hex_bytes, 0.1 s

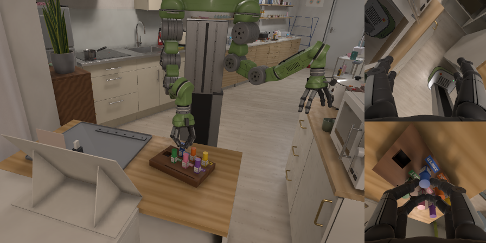R 28 573 949, 5 99 -16, 95 1 33, 17, tips 18 -17 147, 18 16 147, -18 6 144, -18 -5 144. L 638 419 1071, 14 98 -15, -91 6 -41, 126, tips 18 74 147, 18 -74 147, -18 -74 147, -18 74 147. Base. Camera 672, 2 43 90, 100 -4 0

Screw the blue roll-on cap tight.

8087D17FC87A806A9AFB3800800800800800800800800800800800800800800800800800800000800800800800800800800800800800800800800800800
